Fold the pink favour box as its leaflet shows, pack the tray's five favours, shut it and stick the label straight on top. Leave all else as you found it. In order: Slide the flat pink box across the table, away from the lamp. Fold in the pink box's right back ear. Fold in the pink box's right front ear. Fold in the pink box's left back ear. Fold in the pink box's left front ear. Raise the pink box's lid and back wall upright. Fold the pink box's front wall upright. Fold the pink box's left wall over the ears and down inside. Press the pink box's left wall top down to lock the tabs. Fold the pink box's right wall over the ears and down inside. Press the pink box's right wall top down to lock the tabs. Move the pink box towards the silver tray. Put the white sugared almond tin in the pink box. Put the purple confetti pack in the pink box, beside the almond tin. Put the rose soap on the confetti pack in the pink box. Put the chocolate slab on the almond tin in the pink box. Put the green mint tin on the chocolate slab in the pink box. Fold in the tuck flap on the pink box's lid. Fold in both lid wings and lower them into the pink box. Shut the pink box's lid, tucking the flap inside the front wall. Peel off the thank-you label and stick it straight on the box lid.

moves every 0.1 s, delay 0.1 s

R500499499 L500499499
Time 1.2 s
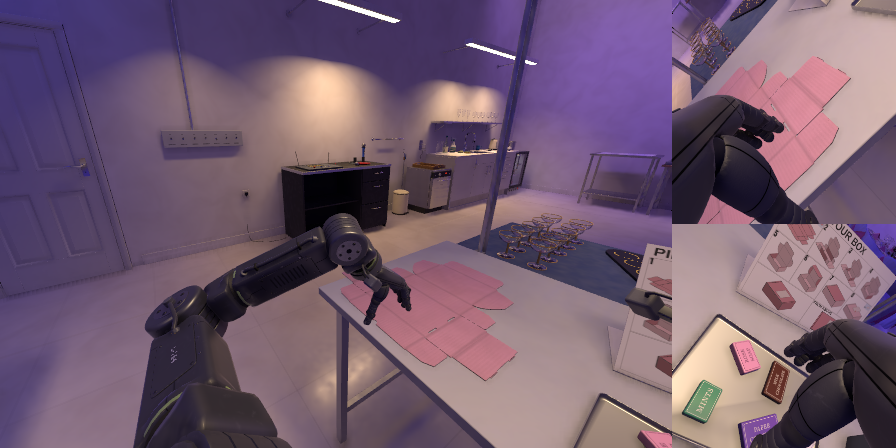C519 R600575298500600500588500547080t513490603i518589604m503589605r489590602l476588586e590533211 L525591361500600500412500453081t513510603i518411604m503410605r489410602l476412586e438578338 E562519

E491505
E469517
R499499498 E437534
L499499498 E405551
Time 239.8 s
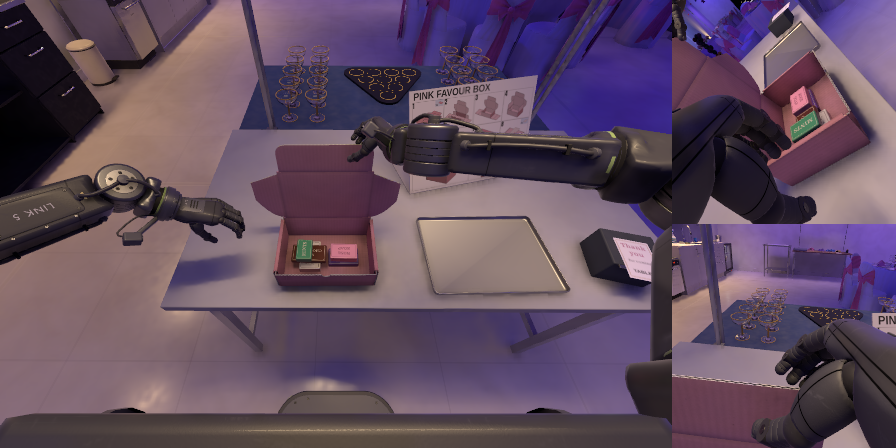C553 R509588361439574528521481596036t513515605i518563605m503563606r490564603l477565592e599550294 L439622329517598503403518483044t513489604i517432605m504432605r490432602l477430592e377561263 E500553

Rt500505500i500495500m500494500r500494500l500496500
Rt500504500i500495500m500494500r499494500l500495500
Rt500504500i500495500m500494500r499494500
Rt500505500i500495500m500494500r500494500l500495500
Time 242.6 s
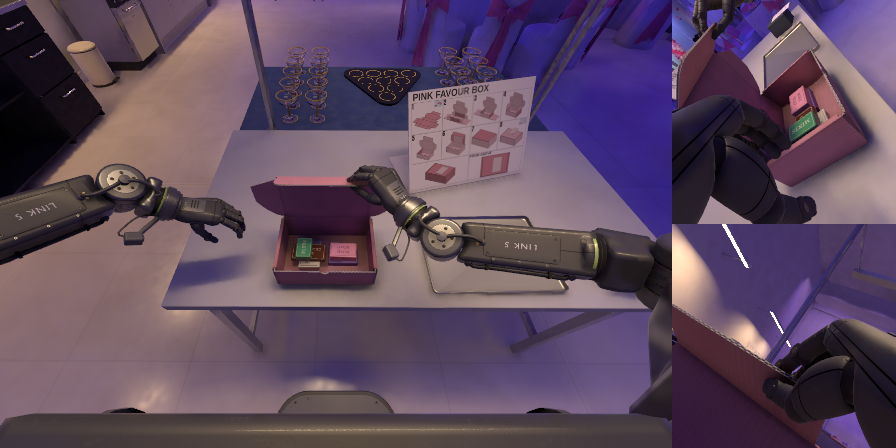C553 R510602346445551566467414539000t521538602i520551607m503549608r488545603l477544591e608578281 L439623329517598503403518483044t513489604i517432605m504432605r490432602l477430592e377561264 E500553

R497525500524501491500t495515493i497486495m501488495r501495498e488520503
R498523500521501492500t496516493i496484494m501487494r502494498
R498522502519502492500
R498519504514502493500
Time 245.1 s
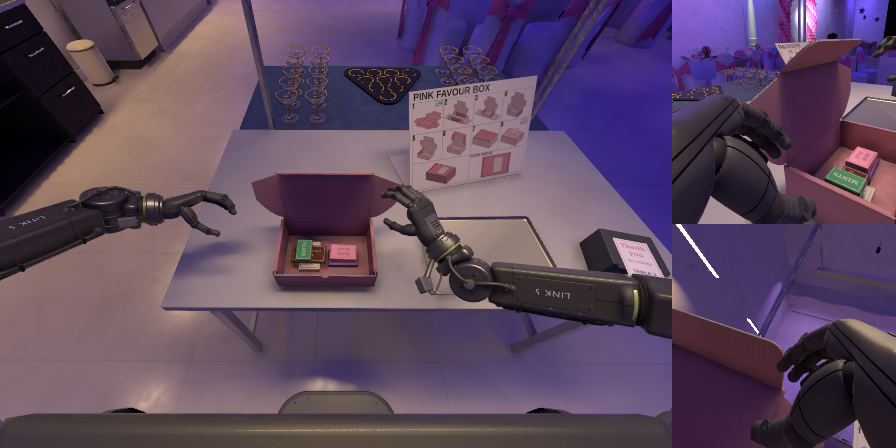C553 R528607336433544560493416553045t513511605i518569605m503569605r490569602l477570591e618575265 L437617336575563481454529416044t513489604i517432605m504432605r490432602l477430592e376567260 E500553

R514501504483499514500 L498498502491490491500
R509501503488499510500e503508487 L499499502493493493500
R505500502491499508500e500526477 L499499501494494495500
R506501502491499507500e497541465 L499499501495494495500
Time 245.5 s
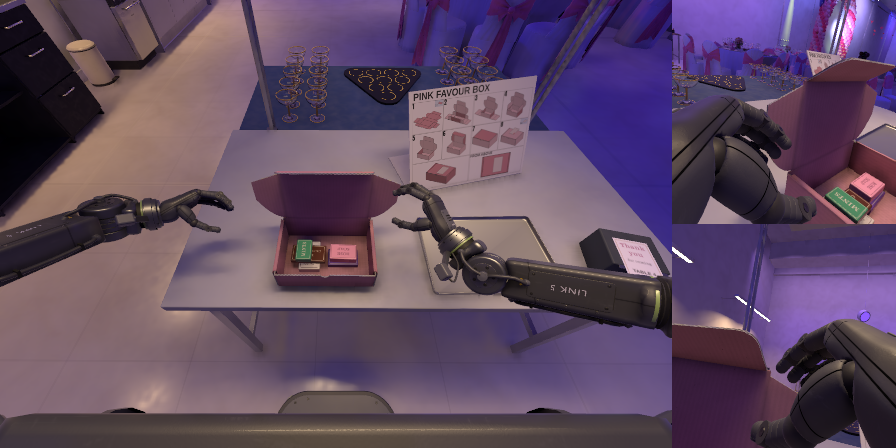C553 R532608338425543550505428569045t513511605i518568605m503568605r490569602l477570591e620577261 L437616337584552484467524408044t513489604i517432605m504432605r490432602l477430592e376567259 E500553

R508501502492500507500e493547460 L500498501495494495500
R513502503489500509500e486552456 L500498501494493494500
R520503504484501514500e483549457 L499498503490490491500
R524504505478501518500e486535466 L498498504487487488500
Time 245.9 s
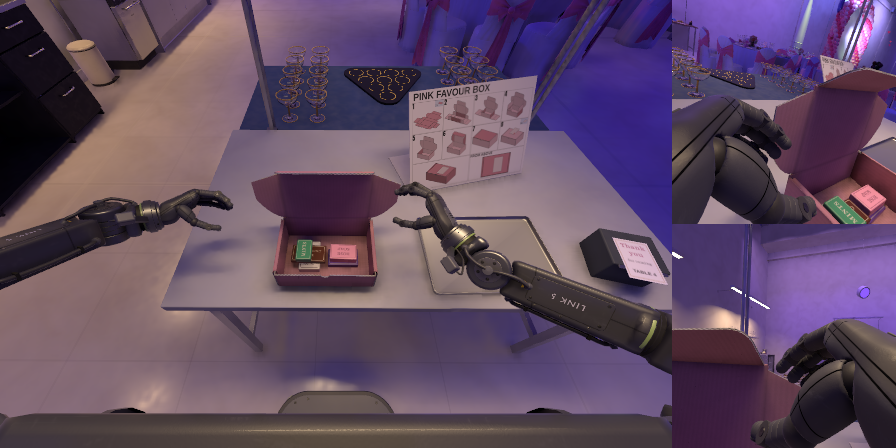C553 R534608339421542544510437577045t513511605i518568605m503568605r490569602l477570591e617593248 L437616338588546487476519405044t513489604i517432605m504432605r490432602l477430592e376568258 E500553

R526504505475500521500 L497497505485484486500
R525503506473499523500 L497496505484483484500
R524504506472499524500 L498496505483482484500
R523505507471499525500 L499496507483482484500
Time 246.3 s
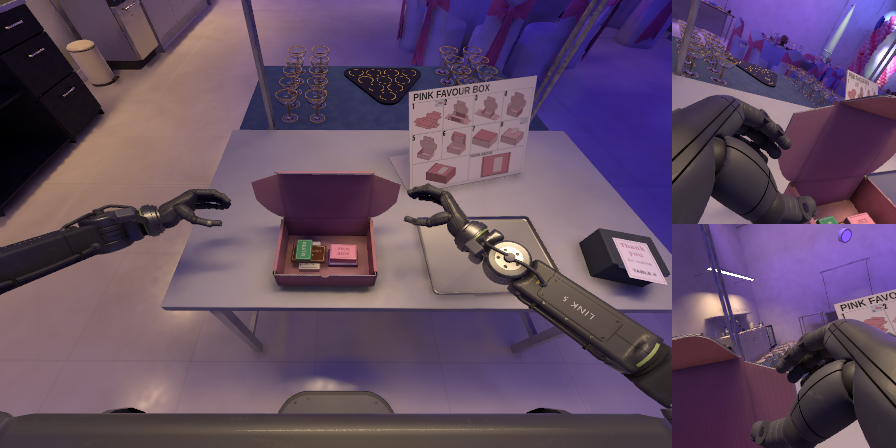C553 R541610340413535534520461590045t513511605i518568605m503568605r490569602l477570591e615597243 L436615340595532495492507401044t513489604i517432605m504432605r490432602l477430592e375568257 E500553

R522505508471499524500 L501496509483482484500
R520505512471498524500 L502497513484482484500
R516506519472498523500 L505497520485484485500
R511506529476499520500 L508499526487487488500
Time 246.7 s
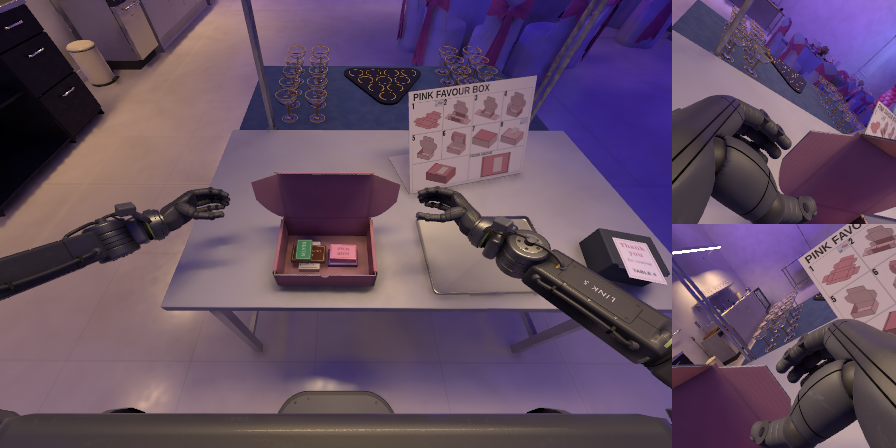C553 R548611343404517522523504597045t513511605i518568605m503568605r490569602l477570591e619589248 L436613344598512513514485402044t513489604i517432605m504432605r490432602l477430592e375569255 E500553

R501506538484500513500 L512501531492492493500
R494505540 L513503530
R493502529 L509503520499498499500
R495500514499500500500
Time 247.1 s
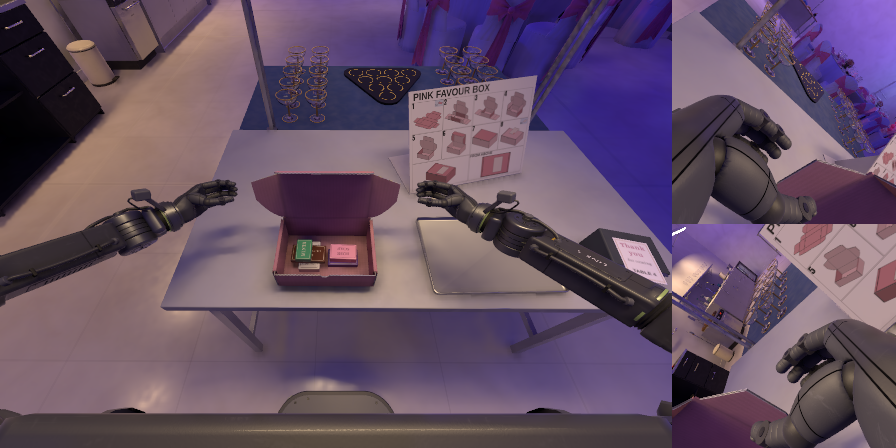C553 R548613355402505519519525595045t513511605i518568605m503568605r490569602l477570591e616586260 L440613354598506520521474406044t513489604i517432605m504432605r490432602l477430592e378573262 E500553

R498499503 L502499502
hold
hold
hold
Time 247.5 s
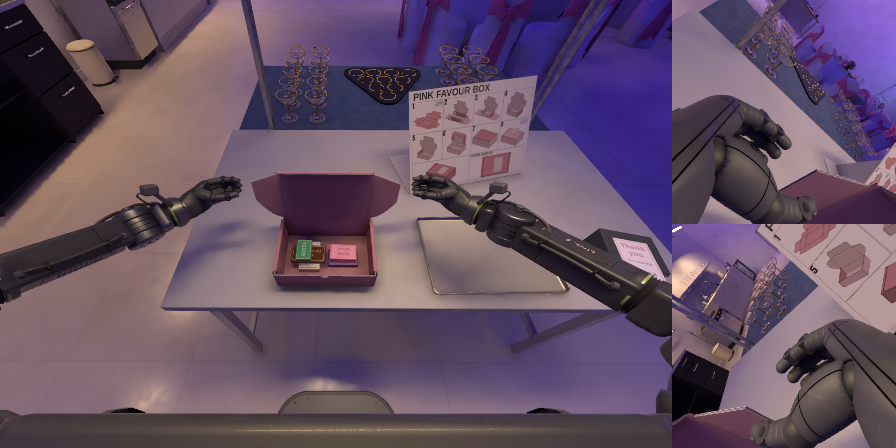C553 R547613357402505519519525595045t513511605i518568605m503568605r490569602l477570591e616586262 L441613356598505521522474406044t513489604i517432605m504432605r490432602l477430592e379573262 E500553

L500500499
R500500499
R500500499
hold
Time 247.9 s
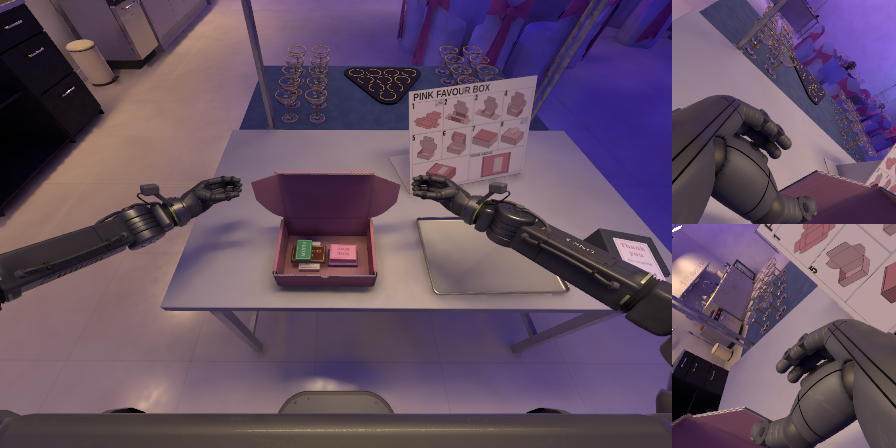C553 R547613357402505519520525595045t513511605i518568605m503568605r490569602l477570591e616586261 L441613356598506521522474406044t513489604i517432605m504432605r490432602l477430592e379573262 E500553

hold
R490500499500502500500 L508500503
R480500499500504499500 L516500506
R474499499500505499500 L523501508
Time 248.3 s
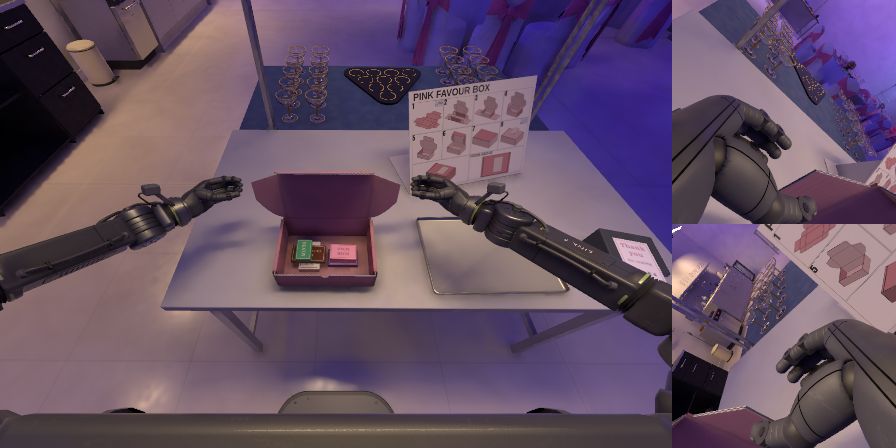C553 R545614357402506520521526594045t513511605i518568605m503568605r490569602l477570591e615587262 L443613357598506521522474406044t513489604i517432605m504432605r490432602l477430592e379574263 E500553

R473498500500505499500 L525501508
R476499501500504500500 L524501507
R478500502500503500500 L521501505500499500500
R479500503 L519500504
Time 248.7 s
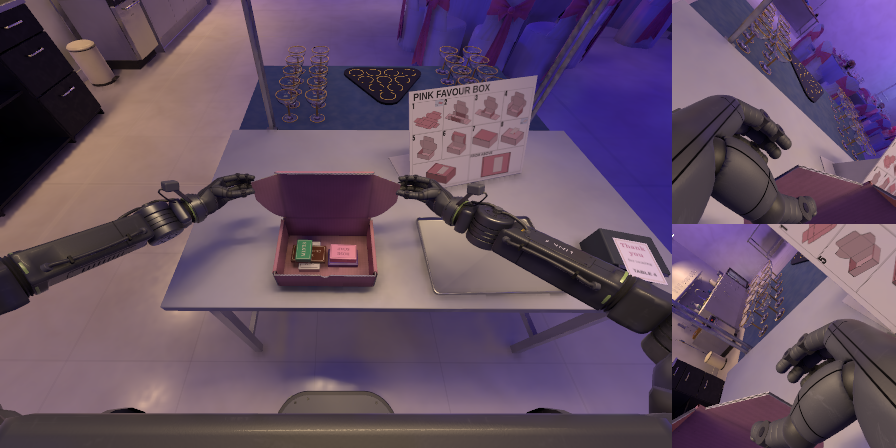C553 R536614358403506525526525593045t513511605i518568605m503568605r490569602l477570591e612589265 L450614359598506521522474406044t513489604i517432605m504432605r490432602l477430592e382578267 E500553

R481500504e489508510 L517500503
R487500502e492507507 L513500501
Re495504504
hold
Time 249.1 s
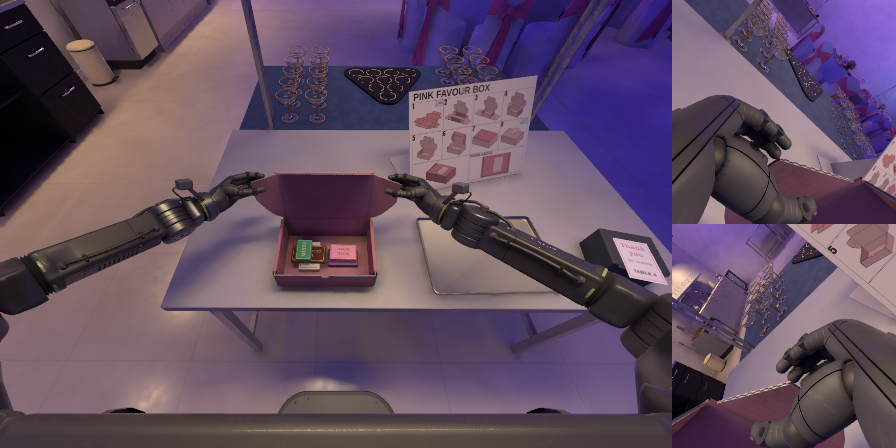C553 R532614359404506526527525593045t513511605i518568605m503568605r490569602l477570591e610591267 L455614360597506522523474406044t513489604i517432605m504432605r490432602l477430592e384580268 E500553

R499499499 L501499499
hold
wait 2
Rt500503500i500497500m500497500r500497500l500496500 Lt500497501i500503501m500503500r500503500l500501500
Rt500505500i500495500m500495500r500495500l500493500 Lt500495501i500505501m500505500r500505500l500503500
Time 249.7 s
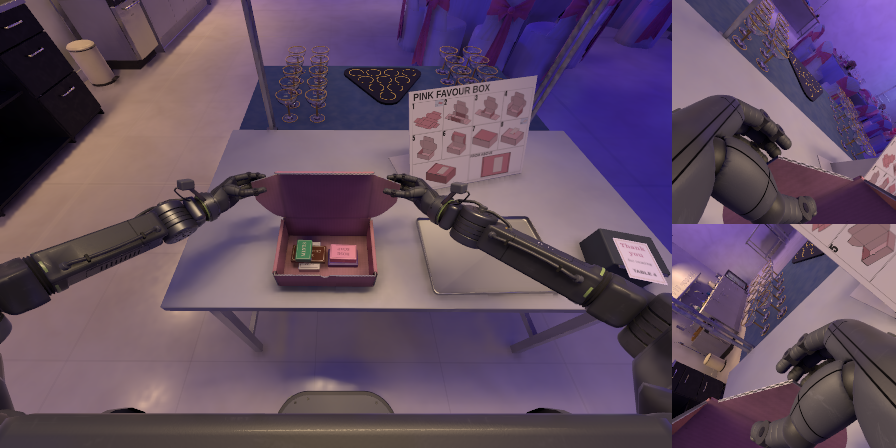C553 R531614359404506526527525593044t513511605i518568605m503568605r490569602l477570591e610591267 L455614361597506522523474406044t513489604i517432605m504432605r490432602l477430592e384581268 E500553

Rt500505500i500495500r500495500 Lt500495500i500505500m500505500r500505500
Rt500505500i500495500m500495500r500495500l500494500 Lt500495500i500506500m500505500r500505500l500503500
Rt500504500i500495500m500495500r500495500l500494500 Lt500495500i500506500m500505500r500505500l500503500
Rt500504500i500495500m500495500r500495500l500494500 Lt500496500i500505500m500505500r500505500
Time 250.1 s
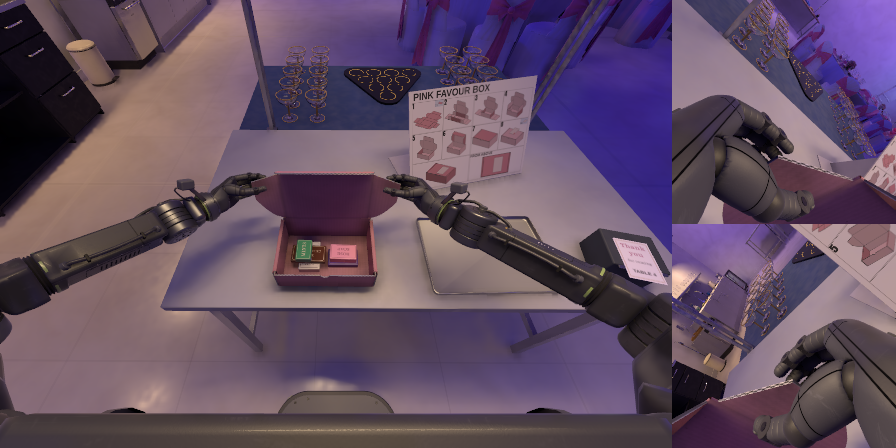C553 R531614359404506526527525593033t513516605i518562605m503562605r490562602l477562591e610591267 L455614361597506522523474406032t513483605i517439606m504438605r490438602l477434592e384581268 E500553

Rt500504500i500495500m500495500r500495500l500495500 Lt500495500i500506500m500505500r500505500l500503500
Rt500505500i500495500m500495500r500495500l500495500 Lt500495500i500506500m500505500r500505500l500503500
Rt500505500i500495500m500495500r500495500l500495500 Lt500495500i500506500m500505500r500505500
Rt500505500i500495500m500495500r500495500l500495500 Lt500495500i500507500m500506500r500505500l500503500
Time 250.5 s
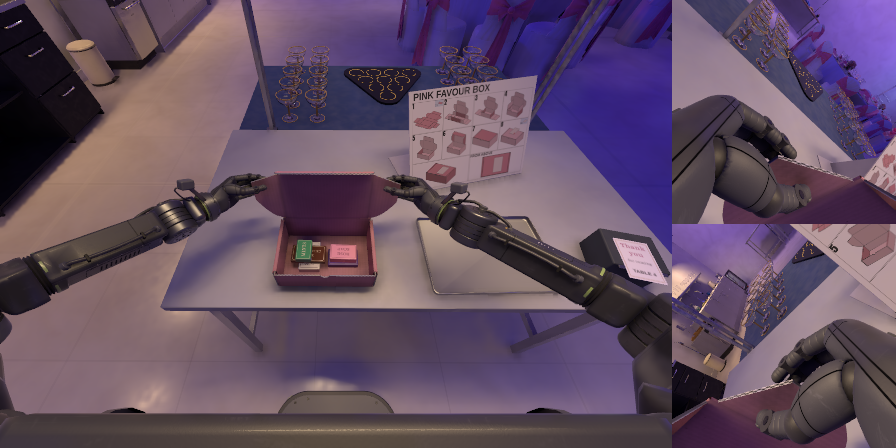C553 R531614359404506526527525593021t513521605i518555605m503555605r490556602l477555591e610591267 L455614361597506522523474406019t513477605i517446606m504445606r490444602l477437592e384581268 E500553

Rt500505500i500495500m500495500r500495500l500496500 Lt500495500i500506500m500506500r500505500l500504500
Rt500505500i500495500m500495500r500495500l500496500 Lt500494500i500507500m500506500r500505500
Rt500505500i500495500m500495500r500495500l500496500 Lt500494500i500507500m500506500r500505500l500505500
Rt500505500i500494500m500495500r500495500l500496500 Lt500498499i500506499m500506499r500505500l500505500
